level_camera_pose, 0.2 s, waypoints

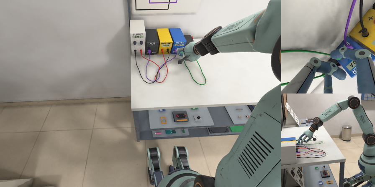R 254 431 549, -10 77 63, -13 -64 76, 35, tips 0 28 103, 15 6 131, -27 16 147. Base. Camera 451, 0 84 55, 100 0 0
R564608387490577563487436576035t500500500i500500500m500500500 B500500500

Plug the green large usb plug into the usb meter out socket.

R563608387490577563487436576024i492498502m509495500
